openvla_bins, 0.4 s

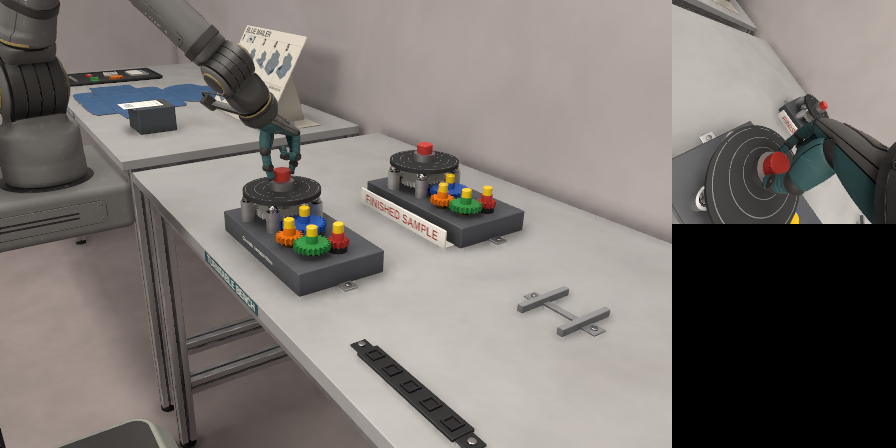R -94 -93 1050, 0 92 40, 72 -27 63, 21, tips 12 16 105, 13 61 105, 5 38 58. Base. Camera 457, 0 -92 -40

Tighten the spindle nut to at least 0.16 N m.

128 128 128 128 128 128 23 122 136 128 134 120 128 128 128 128 128 128 128
